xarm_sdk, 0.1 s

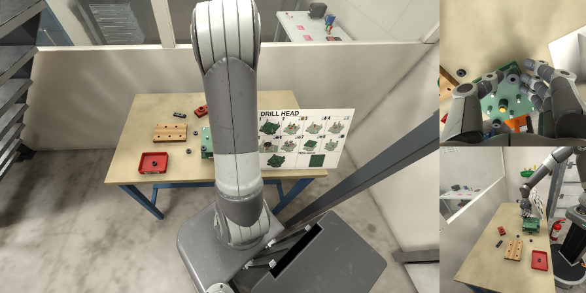R 460 -279 124, 1 0 -100, -91 -42 -1, 33, tips 0 -30 176, 30 26 178, 0 26 178, -30 26 178. Base. Head -36 55. Camera -1 114 795, 46 -34 -82, -59 -81 0
arm.set_servo_cartesian([459.8, -279.0, 123.7, -179.7, -0.3, -64.9])
arm.set_gripper_position(184)
arm.move_thumb(0.0, -30.4, 176.4)
arm.move_index(30.3, 26.1, 177.9)
arm.move_middle(0.0, 25.8, 178.1)
arm.move_ring(-30.3, 25.6, 177.9)
base.move(0.0, 0.0, 0.0)
head.move(-36.1, 55.0)

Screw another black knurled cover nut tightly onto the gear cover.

arm.set_servo_cartesian([457.1, -276.1, 122.2, -179.8, 0.0, -39.3])
arm.set_gripper_position(175)
arm.move_thumb(0.0, -28.0, 175.9)
arm.move_index(30.3, 26.2, 177.8)
arm.move_middle(0.0, 26.4, 178.6)
arm.move_ring(-30.3, 26.3, 177.5)
base.move(0.3, 0.0, 0.0)
